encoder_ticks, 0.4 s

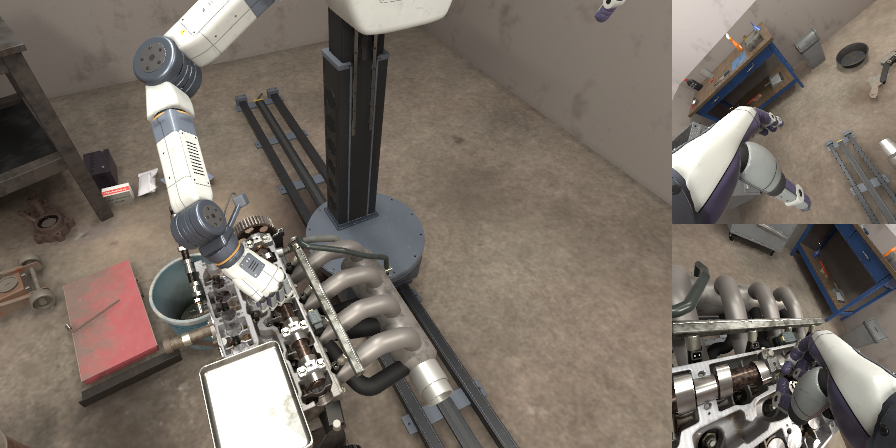R joints -2 60 -17 74 102 -46 -70, 436 -480 741, 0 0 -100, 75 67 0, 0, tips 17 35 107, 19 56 109, 6 43 74, -10 40 66, -22 39 60. L joints 88 3 -49 77 40 -110 50, 625 -13 1258, 0 0 -100, -100 0 0, 96, tips 15 12 123, 21 -106 124, 4 -106 125, -13 -107 122, -28 -104 102. Torso joints 751. Base. Camera 920 -563 1474, -61 29 -74, 44 90 -1
2028,2730,1850,2896,3209,1529,1255,0,17,35,107,19,56,109,6,43,74,-10,40,66,-22,39,60,3052,2082,1493,2923,2505,801,2615,96,15,12,123,21,-106,124,4,-106,125,-13,-107,122,-28,-104,102,751,0,0,2048

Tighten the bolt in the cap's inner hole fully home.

1951,2781,1819,3002,3039,1745,1662,0,17,38,105,19,52,106,6,43,71,-10,40,63,-21,39,58,3052,2082,1493,2922,2505,801,2615,96,15,12,123,21,-106,124,4,-106,125,-13,-107,122,-28,-104,102,751,0,0,2048
